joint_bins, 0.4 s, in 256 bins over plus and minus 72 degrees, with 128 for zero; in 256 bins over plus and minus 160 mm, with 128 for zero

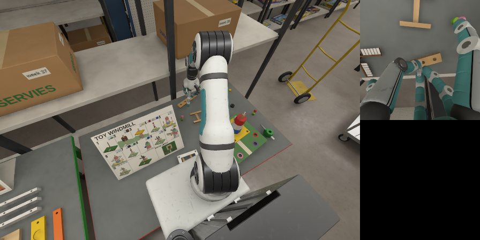R joints 24 45 89 -1 47 -56, 597 -236 131, -3 0 -100, 84 54 -3, 7, tips 0 -11 146, 89 -29 144, 6 9 147, -8 10 147, -100 -33 140. Torso joints 734. Base. Camera 6 153 888, 49 -25 -83, -46 -89 0

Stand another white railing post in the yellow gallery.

146 122 134 125 132 82 0 128 128 128 128 128 128 128 128 128 128 128 128 128 128 128 128 128 128 128
